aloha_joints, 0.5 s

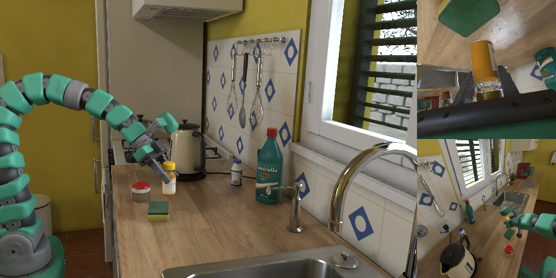R joints 6 -4 -12 30 0 11 34, 484 -111 134, 56 -43 -71, 60 80 -1, 42. Torso joints 132. Camera 291 -1172 496, 28 94 -22, 96 -28 3
[0.109, -0.068, -0.210, 0.520, 0.003, 0.200, 0.589, 0.38, 0.132]

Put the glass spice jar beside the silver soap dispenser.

[0.291, 0.036, -0.252, 0.408, 0.027, 0.240, 0.689, 0.01, 0.132]
